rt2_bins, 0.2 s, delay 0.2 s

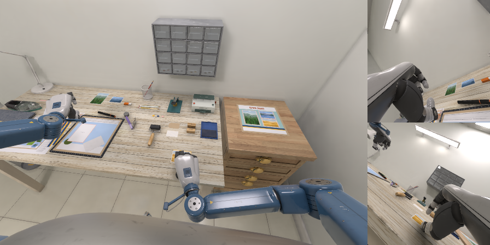R 561 94 787, 70 24 -68, 64 21 74, 12, tips 21 42 177, 22 89 178, 9 62 102, -14 57 91, -30 55 82. L 732 721 940, 59 30 -75, -67 -34 -66, 18, tips 24 -39 155, 24 -95 156, 9 -62 105, -14 -57 94, -30 -55 85. Camera 137 14 1496, 70 9 -70, 13 -99 0

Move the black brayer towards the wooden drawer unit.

0 120 125 132 125 142 128 234 128 128 128 128 128 128 128 128 128 128 128 128 128 128 128 128 128 128 128 128 128 221 128 128 128 128 128 128 128 128 128 128 128 128 128 128 128
